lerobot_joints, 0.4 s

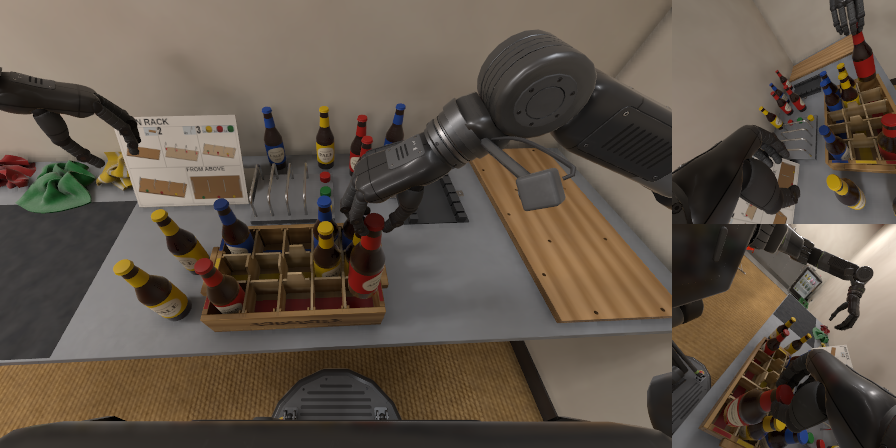R joints 87 46 -65 127 106 -70 -10, 302 -55 1126, 5 4 -100, -3 100 4, 18, tips 16 30 124, 22 63 125, 4 64 125, -13 57 122, -28 60 109. L joints 92 77 -72 91 118 -77 -39, 443 381 1144, 5 -7 -100, -57 82 -9, 40, tips 15 -19 125, 21 -74 125, 4 -74 126, -13 -75 122, -28 -76 110. Torso joints 340. Base. Head 0 52. Camera 73 2 1425, 61 0 -79, 0 -100 0
{"right_j1.pos": 87.4, "right_j2.pos": 46.5, "right_j3.pos": -65.4, "right_j4.pos": 127.3, "right_j5.pos": 105.9, "right_j6.pos": -69.7, "right_j7.pos": -10.2, "right_grip.pos": 19, "right_thumb_x.pos": 16.2, "right_thumb_y.pos": 30.0, "right_thumb_z.pos": 124.0, "right_index_x.pos": 21.8, "right_index_y.pos": 62.7, "right_index_z.pos": 125.3, "right_middle_x.pos": 3.8, "right_middle_y.pos": 63.9, "right_middle_z.pos": 125.3, "right_ring_x.pos": -12.9, "right_ring_y.pos": 57.4, "right_ring_z.pos": 121.9, "right_little_x.pos": -27.7, "right_little_y.pos": 59.8, "right_little_z.pos": 109.1, "left_j1.pos": 91.9, "left_j2.pos": 77.3, "left_j3.pos": -71.7, "left_j4.pos": 91.3, "left_j5.pos": 117.7, "left_j6.pos": -76.9, "left_j7.pos": -39.5, "left_grip.pos": 42, "left_thumb_x.pos": 15.2, "left_thumb_y.pos": -19.2, "left_thumb_z.pos": 124.5, "left_index_x.pos": 21.2, "left_index_y.pos": -74.4, "left_index_z.pos": 125.5, "left_middle_x.pos": 4.0, "left_middle_y.pos": -74.0, "left_middle_z.pos": 125.6, "left_ring_x.pos": -12.6, "left_ring_y.pos": -74.5, "left_ring_z.pos": 121.6, "left_little_x.pos": -27.8, "left_little_y.pos": -76.2, "left_little_z.pos": 109.5, "t1.pos": 340.4, "forward.pos": 0.0, "left.pos": 0.0, "turn_left.pos": 0.0, "pan.pos": 0.0, "tilt.pos": 51.5}

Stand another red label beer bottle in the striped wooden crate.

{"right_j1.pos": 85.9, "right_j2.pos": 46.7, "right_j3.pos": -66.1, "right_j4.pos": 127.8, "right_j5.pos": 104.2, "right_j6.pos": -68.8, "right_j7.pos": -10.7, "right_grip.pos": 4, "right_thumb_x.pos": 16.4, "right_thumb_y.pos": 44.1, "right_thumb_z.pos": 120.0, "right_index_x.pos": 20.6, "right_index_y.pos": 53.8, "right_index_z.pos": 122.4, "right_middle_x.pos": 3.9, "right_middle_y.pos": 57.3, "right_middle_z.pos": 122.6, "right_ring_x.pos": -12.9, "right_ring_y.pos": 57.4, "right_ring_z.pos": 121.9, "right_little_x.pos": -27.6, "right_little_y.pos": 59.8, "right_little_z.pos": 109.1, "left_j1.pos": 91.9, "left_j2.pos": 77.3, "left_j3.pos": -71.7, "left_j4.pos": 91.3, "left_j5.pos": 117.7, "left_j6.pos": -76.9, "left_j7.pos": -39.5, "left_grip.pos": 42, "left_thumb_x.pos": 15.5, "left_thumb_y.pos": -19.6, "left_thumb_z.pos": 124.5, "left_index_x.pos": 21.2, "left_index_y.pos": -74.4, "left_index_z.pos": 125.4, "left_middle_x.pos": 4.0, "left_middle_y.pos": -74.0, "left_middle_z.pos": 125.5, "left_ring_x.pos": -12.6, "left_ring_y.pos": -74.6, "left_ring_z.pos": 121.6, "left_little_x.pos": -27.8, "left_little_y.pos": -75.6, "left_little_z.pos": 109.5, "t1.pos": 340.6, "forward.pos": 0.0, "left.pos": 0.0, "turn_left.pos": 0.0, "pan.pos": -0.1, "tilt.pos": 51.6}
